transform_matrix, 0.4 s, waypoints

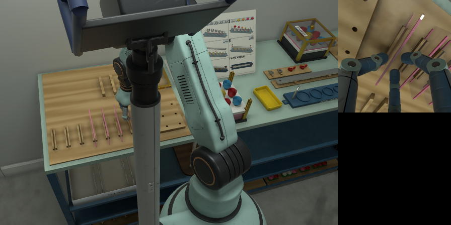R 410 141 78, 0 0 -100, 2 100 0, 24, tips 0 -20 147, 18 10 146, -17 10 146. Base. Camera -389 317 1030, 60 -26 -75, -32 -94 7
matrix: -1.000 0.020 0.000 0.410 0.020 1.000 0.000 0.141 0.000 0.000 -1.000 0.078; gripper: 0.024; thumb: 0.000 -0.020 0.147; index: 0.018 0.010 0.146; middle: -0.017 0.010 0.146
base: 0.000 0.000 0.000

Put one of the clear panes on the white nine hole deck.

matrix: -1.000 0.027 0.007 0.410 0.027 1.000 0.004 0.141 -0.007 0.004 -1.000 0.059; index: 0.018 0.010 0.147; middle: -0.018 0.010 0.147
